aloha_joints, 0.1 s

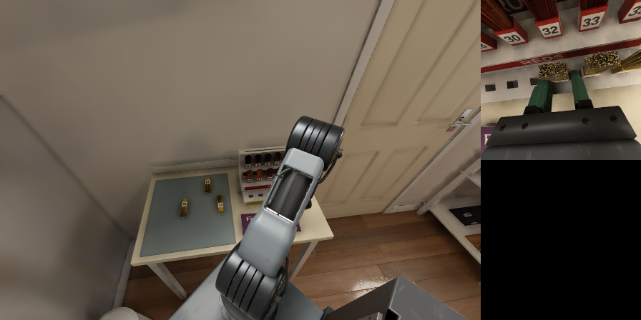R joints 81 43 127 -48 -39 10, 211 -413 59, 54 -46 -70, -65 -76 0, 32. Torso joints 592. Base. Head -48 44. Camera -5 106 784, 48 -53 -70, -74 -67 0
[1.422, 0.759, 2.224, -0.846, -0.678, 0.171, 0.34, 0.592, 0.000, 0.000, 0.000, -0.835, 0.773]

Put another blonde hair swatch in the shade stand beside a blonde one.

[1.444, 0.700, 2.283, -0.870, -0.681, 0.174, 0.34, 0.592, 0.000, 0.000, 0.000, -0.836, 0.773]
